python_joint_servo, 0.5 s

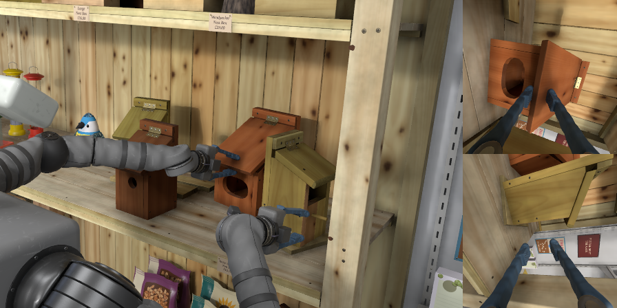R joints 40 31 -33 117 152 87 -70, 698 -229 1111, 97 -9 -22, 22 -2 97, 45. L joints 97 17 -107 57 -164 38 -15, 915 110 1146, 97 -10 -24, 24 -2 97, 29. Camera -342 -690 1599, 81 52 -27, 55 -83 5
right.servo_j([0.695, 0.538, -0.568, 2.038, 2.652, 1.523, -1.218])
right.gripper.move(0.045)
left.servo_j([1.690, 0.290, -1.862, 0.999, -2.856, 0.659, -0.268])
left.gripper.move(0.029)

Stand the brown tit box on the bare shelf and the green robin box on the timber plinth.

right.servo_j([0.696, 0.537, -0.569, 2.038, 2.650, 1.525, -1.218])
left.servo_j([1.718, 0.302, -1.893, 1.041, -2.756, 0.685, -0.336])
left.gripper.move(0.000)
